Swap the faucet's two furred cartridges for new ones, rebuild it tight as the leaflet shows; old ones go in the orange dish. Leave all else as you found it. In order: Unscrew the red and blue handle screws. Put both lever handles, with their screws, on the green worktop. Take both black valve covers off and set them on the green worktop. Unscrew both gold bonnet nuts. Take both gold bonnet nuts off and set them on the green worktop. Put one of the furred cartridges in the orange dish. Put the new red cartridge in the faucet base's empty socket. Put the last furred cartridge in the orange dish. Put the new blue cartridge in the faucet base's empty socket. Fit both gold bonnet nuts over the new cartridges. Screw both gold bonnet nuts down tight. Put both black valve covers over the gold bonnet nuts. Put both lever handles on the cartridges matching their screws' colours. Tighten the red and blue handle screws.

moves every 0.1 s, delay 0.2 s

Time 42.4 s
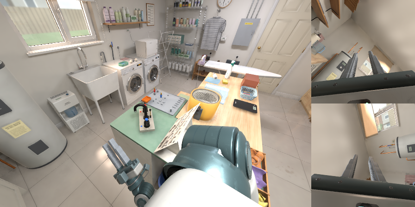C538 R448610318439444556431572497038e571655247 L396618242428447544567431528039e510652152 E445538

B574500500
B573500500
B572500500
B570500500
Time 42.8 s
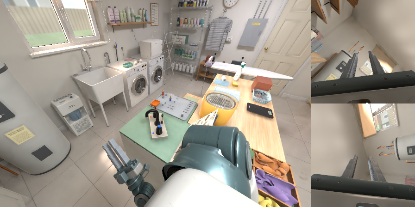C538 R448610318439444556431572497038e571655247 L396618242428447544567431528039e510652152 E445538

B567500500
B563500500
B560500500
B556500500
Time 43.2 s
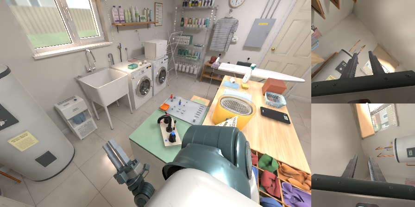C539 R448610318439444556431573497038e568655249 L396618242428447544567431528039e507652154 E445538

B551500500
B547500500
B542500500
B537500500
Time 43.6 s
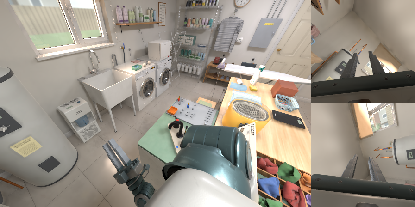C539 R448610318439444556431573497038e568655249 L396618242428447544567431528039e507652154 E445538

B531500500
B525500500
B519500500
B513500500
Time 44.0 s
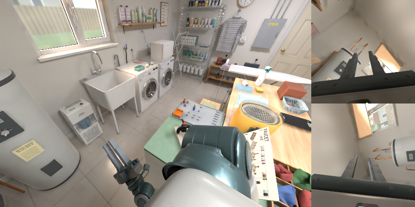C539 R448610317439444556431573497038e568654248 L396618242428447544567431528039e507652154 E445538

B507500500
hold
hold
hold
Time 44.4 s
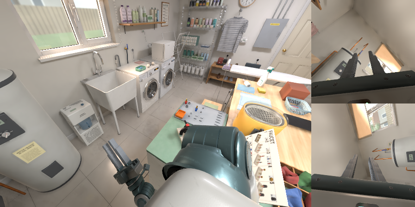C539 R448610317439444556431572497038e568654249 L396618242428447544567431528039e507652154 E445538

hold
hold
E502501
E516503
